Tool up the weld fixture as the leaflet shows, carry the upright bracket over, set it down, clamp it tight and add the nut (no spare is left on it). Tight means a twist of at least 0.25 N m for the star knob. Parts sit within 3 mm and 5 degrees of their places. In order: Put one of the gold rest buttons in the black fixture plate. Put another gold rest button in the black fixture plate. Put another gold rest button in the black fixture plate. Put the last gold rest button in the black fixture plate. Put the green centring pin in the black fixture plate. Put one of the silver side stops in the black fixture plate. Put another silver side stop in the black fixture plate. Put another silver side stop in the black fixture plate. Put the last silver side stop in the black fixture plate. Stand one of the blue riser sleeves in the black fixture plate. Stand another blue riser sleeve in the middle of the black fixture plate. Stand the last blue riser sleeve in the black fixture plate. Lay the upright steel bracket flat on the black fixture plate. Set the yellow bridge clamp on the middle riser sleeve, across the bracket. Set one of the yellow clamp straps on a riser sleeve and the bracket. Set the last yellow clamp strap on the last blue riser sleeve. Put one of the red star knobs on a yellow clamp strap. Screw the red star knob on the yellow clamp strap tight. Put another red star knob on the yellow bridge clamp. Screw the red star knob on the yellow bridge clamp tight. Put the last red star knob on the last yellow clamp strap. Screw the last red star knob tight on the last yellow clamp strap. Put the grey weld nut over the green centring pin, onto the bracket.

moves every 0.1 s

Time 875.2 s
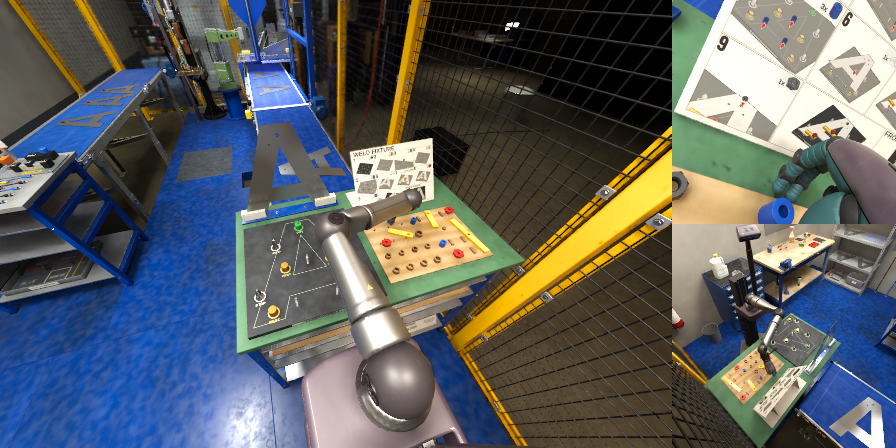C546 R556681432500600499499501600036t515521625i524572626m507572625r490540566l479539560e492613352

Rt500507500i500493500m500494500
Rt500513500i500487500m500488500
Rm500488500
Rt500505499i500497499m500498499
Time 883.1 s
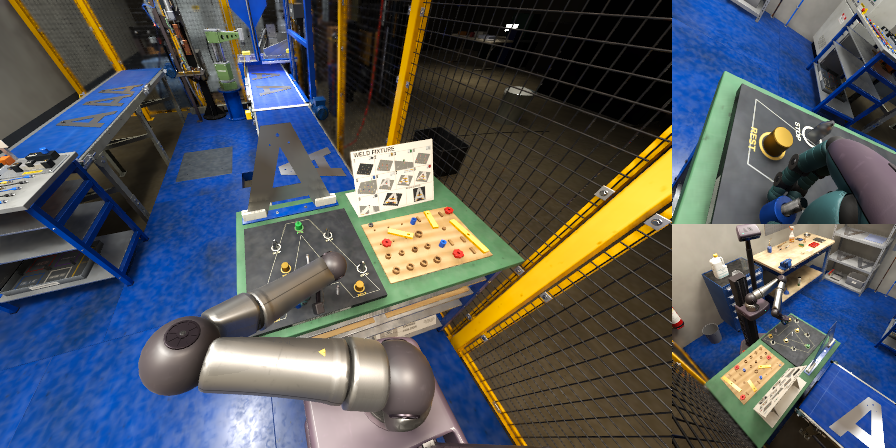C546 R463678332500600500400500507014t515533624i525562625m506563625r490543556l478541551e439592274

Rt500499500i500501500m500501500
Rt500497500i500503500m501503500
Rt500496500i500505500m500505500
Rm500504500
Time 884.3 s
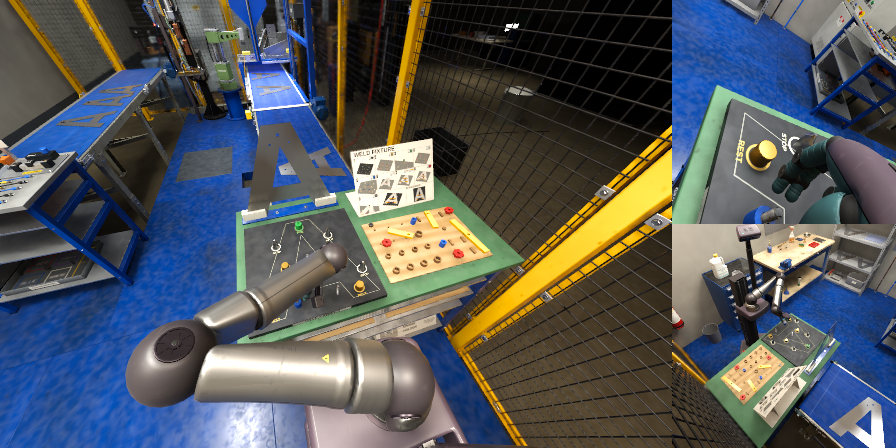C546 R463669332500600500400500507036t515522624i524572625m506573625r490541563l479539557e441585269

R530460523500510500500r500500502e509482522
R544475535500515500500e507489545
R551487542500518500500r500499501e508495559
R555495545499520500500e511499566
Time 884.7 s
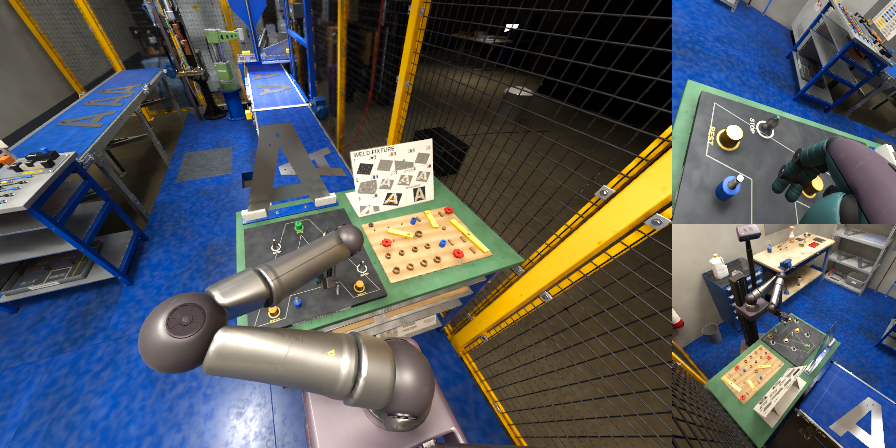C546 R475656342500600500402500521036t515521624i524572625m506573625r490541565l478539559e444580280

R557497545500520500500e515501567
R557498545500520500500e519502565
R557498545500520500500e523503563
R557498545500520500500e526504559
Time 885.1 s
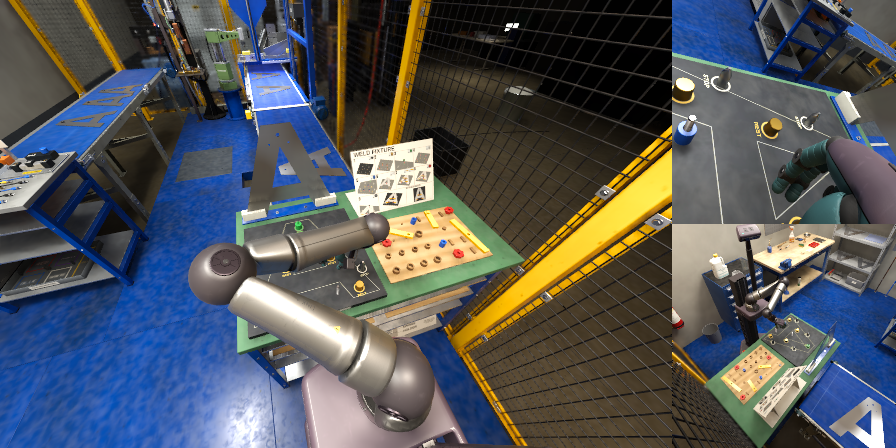C546 R493656356499600500409500542036t515521624i524572625m506573625r490540566l478539559e450580302

R557498545500520499500e528505555
R557498545501520499500e530506551
R557498545501520500500e532507549
R557498545501520500500e534508546
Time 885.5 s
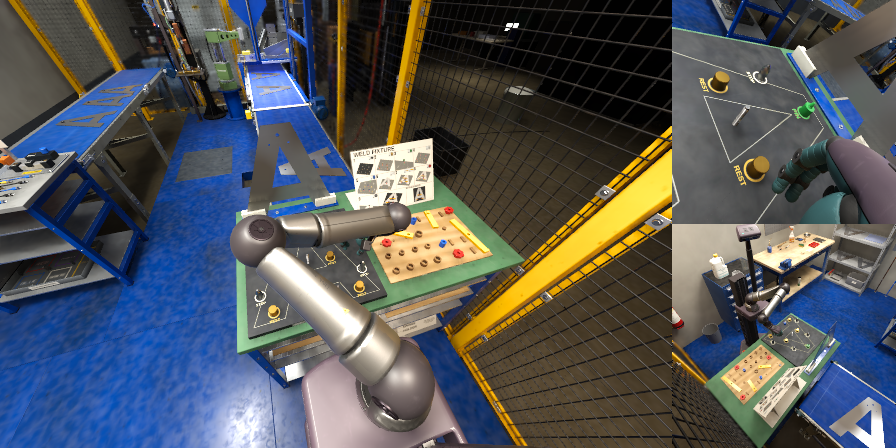C546 R508655370500600499419500559036t515521624i524572625m506573625r490540566l478539559e460582320

R558498545500520500500e535508543
R557498545500520500500e537509540
R557498545501520500500e537509536
R557498545501520499500e537510533
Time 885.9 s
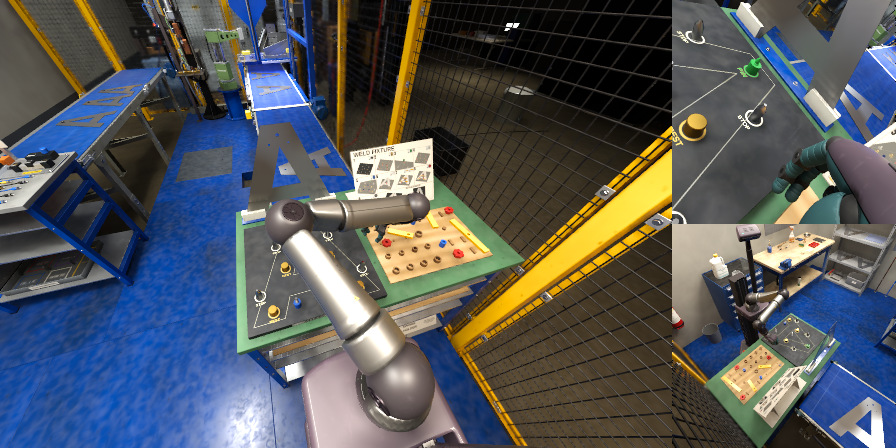C546 R529655386499600499437500578036t515521624i524572625m506573625r490540566l478539559e472585334

R557498545501520499500e537511531
R556498545501520500500e538512529
R556498545501521500500e539513527
R556498545501521500500e539514524
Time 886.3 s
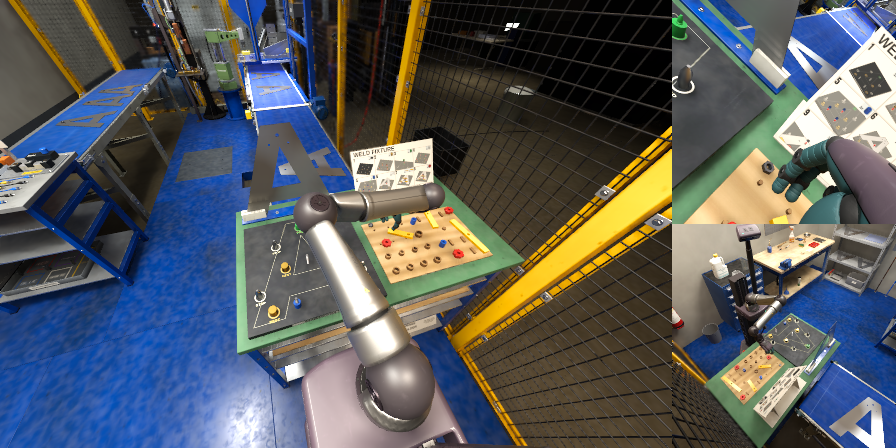C546 R547655401499600499456500590036t515521624i524572625m506573625r490540566l478539559e484589344

R556498546501520499500e539515522
R555498546501520499500e541516521
R555499545501520499500e543518520
R554503544501520500500
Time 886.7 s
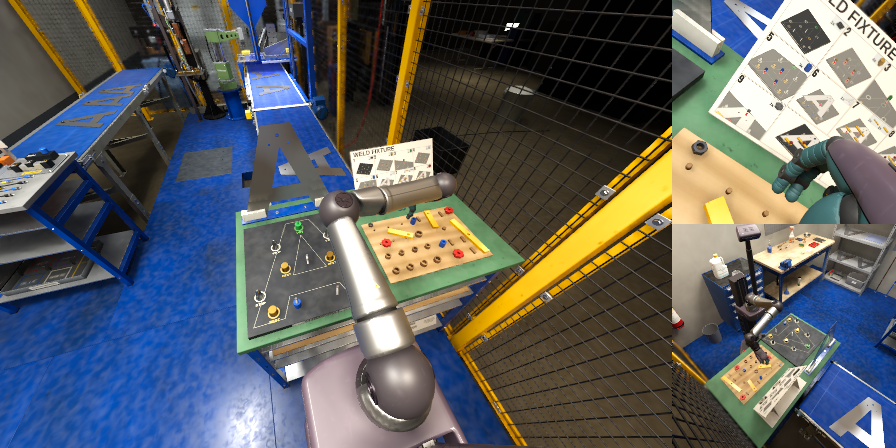C546 R566654417500600499478501597036t515521624i524572625m506573625r490540566l478539559e498593351

R552511542501519500500
R543524535501516500500
R532535526501512499500
R518540516
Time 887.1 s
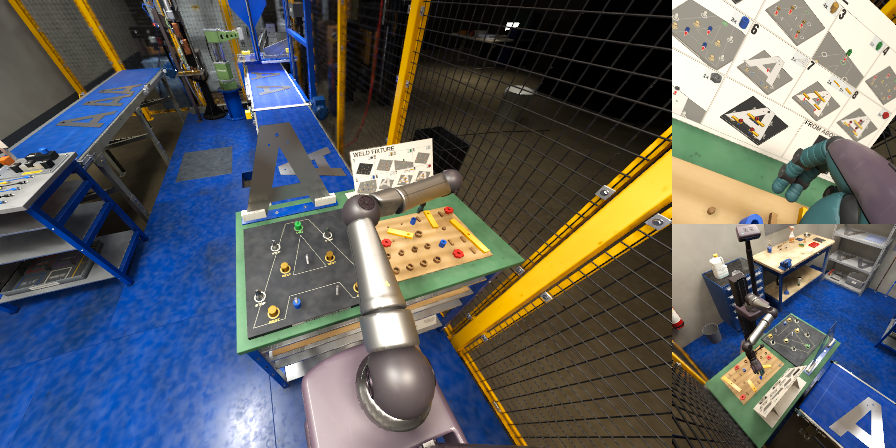C546 R581660429499600499496501600036t515521624i524572625m506573625r490540566l478539559e511601355

R508537508
R503525502
R500513500
R500504499500501500500
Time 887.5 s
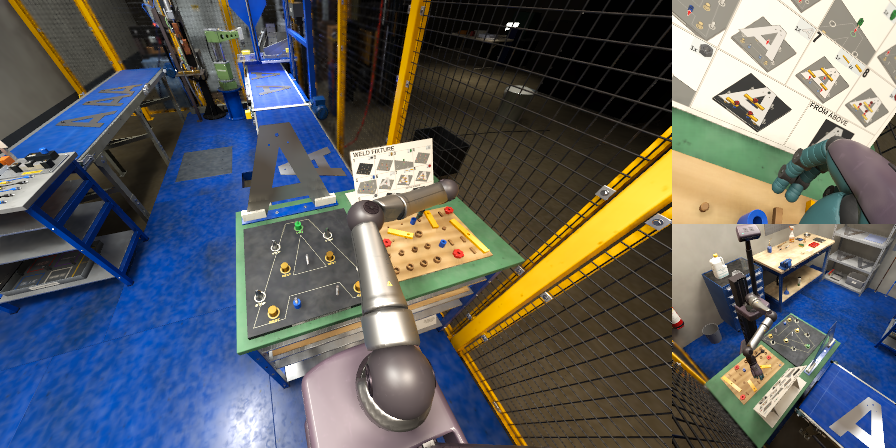C546 R583670431500600500499500600036t515521624i524572625m506573625r490540566l478539559e514606356

hold
hold
hold
R499511498
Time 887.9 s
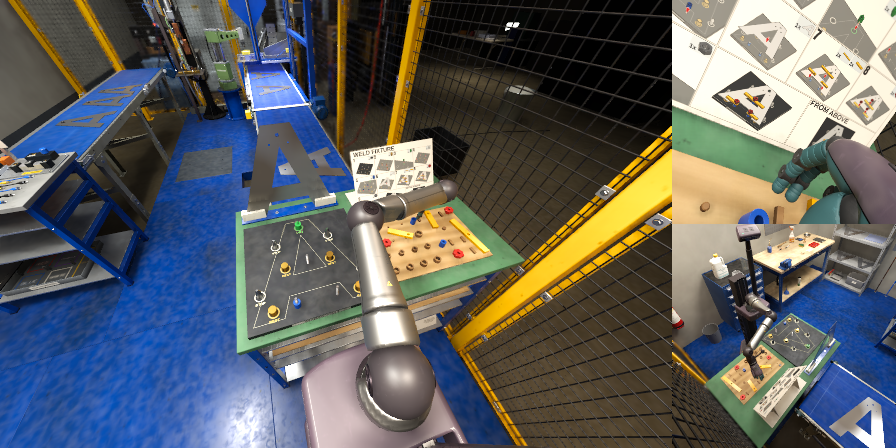C546 R583671431500600500500500600036t515521624i524572625m506573625r490540566l478539559e513606356

R498522498e499516502
R498531498e499520502
R498530498
R499521498
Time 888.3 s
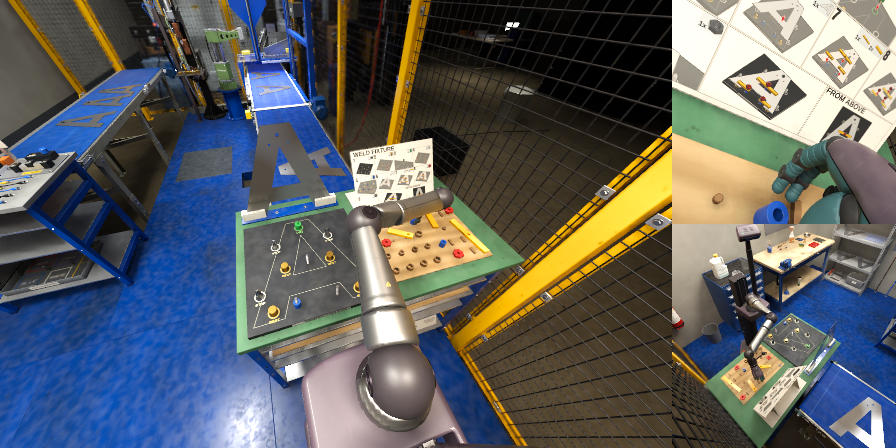C546 R582679431500600499500501600036t515521624i524572625m506573625r490540566l478539559e513611357

hold
hold
Rt500505500i500494500m500495500
Rt500511500i500488500m500489500
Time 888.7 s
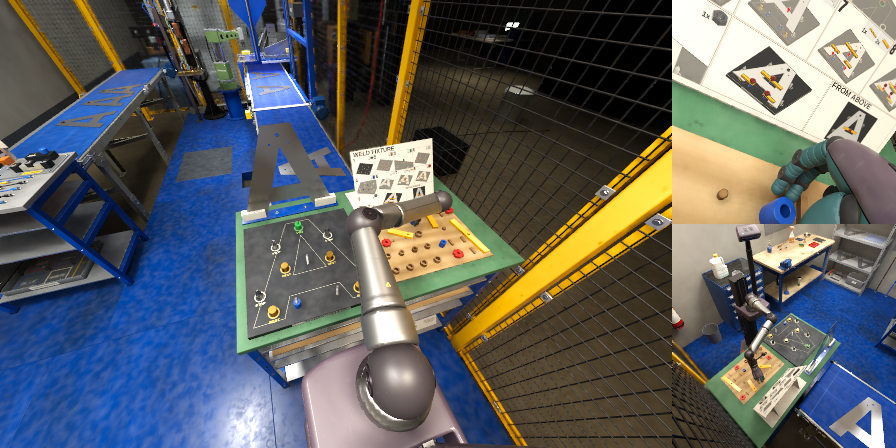C546 R582682430500600500500500600030t515524624i524569625m506570625r490540566l478539559e513612357

Rt500511500i500488500m500489500
Rt500508500i500494500m500495500
Rt501499500i500499500m499500500
Rt502511497i499494498m500495498r500500499l500500499
